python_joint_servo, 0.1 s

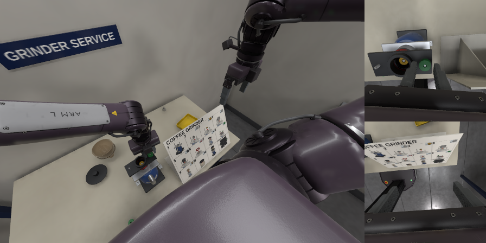R joints 28 141 -16 126 -76 47 112, 283 -427 464, 0 0 -100, 0 -100 0, 110. L joints 119 -11 -126 96 -46 25 9, 400 -84 227, 0 0 -100, -14 -99 0, 32. Torso joints 805. Base. Camera 114 -51 751, 50 -39 -77, -62 -79 0
right.servo_j([0.491, 2.456, -0.275, 2.203, -1.334, 0.816, 1.954])
right.gripper.move(0.110)
left.servo_j([2.076, -0.190, -2.200, 1.668, -0.803, 0.431, 0.152])
left.gripper.move(0.032)
torso.move(0.805)
base.move(0.000, 0.000, 0.000)

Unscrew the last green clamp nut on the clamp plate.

right.servo_j([0.490, 2.455, -0.275, 2.203, -1.334, 0.816, 1.955])
left.servo_j([2.082, -0.192, -2.203, 1.671, -0.799, 0.432, -0.359])
